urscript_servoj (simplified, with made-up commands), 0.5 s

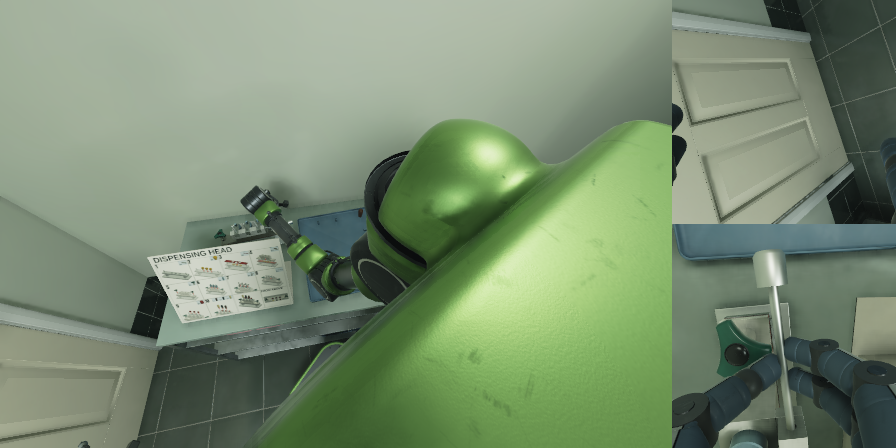R joints 6 18 87 -22 -75 -151, 606 -326 144, -9 -4 -100, -79 61 5, 0, tips 0 -9 145, 12 7 146, -12 7 146. L joints 36 -13 114 2 -96 -20, 427 422 110, 68 18 -71, -68 -18 -71, 126, tips 0 75 145, 12 -74 147, -12 -74 147. Torso joints 744. Base. Head -52 55. Camera 78 -57 919, 35 -45 -82, -79 -61 0
right: servoj([0.1110, 0.3119, 1.5155, -0.3908, -1.3008, -2.6286])
right: rq_move(255)
right: set_thumb([0.000, -0.009, 0.145])
right: set_index([0.012, 0.007, 0.146])
right: set_middle([-0.012, 0.007, 0.146])
left: servoj([0.6234, -0.2259, 1.9827, 0.0331, -1.6722, -0.3561])
left: rq_move(0)
left: set_thumb([0.000, 0.075, 0.145])
left: set_index([0.012, -0.074, 0.147])
left: set_middle([-0.012, -0.074, 0.147])
set_torso([0.744])
set_base([0.000, 0.000, 0.0000])
set_head([-0.9087, 0.9588])

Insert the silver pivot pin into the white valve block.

right: servoj([0.0853, 0.3347, 1.4856, -0.4045, -1.3039, -2.6016])
right: rq_move(254)
right: set_thumb([0.000, -0.004, 0.142])
right: set_index([0.012, 0.002, 0.143])
right: set_middle([-0.012, 0.003, 0.144])
set_base([0.000, 0.000, -0.0001])
set_head([-0.9073, 0.9591])
